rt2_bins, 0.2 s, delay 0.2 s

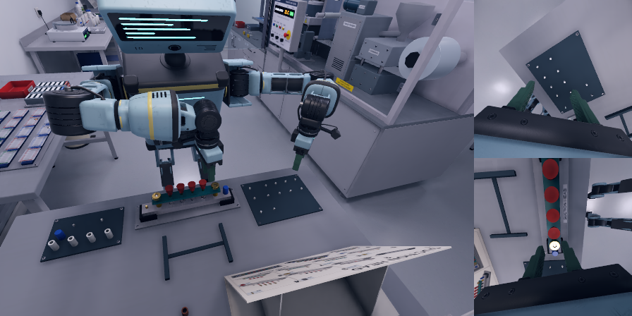R 422 44 152, 1 0 -100, -99 -16 -1, 34. L 433 370 151, -1 0 -100, 71 -70 0, 70. Base. Camera 947 -57 657, -73 27 -63, 30 95 6

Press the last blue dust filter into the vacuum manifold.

0 130 89 128 127 128 141 176 128 128 128 128 128 128 92 128 128 128
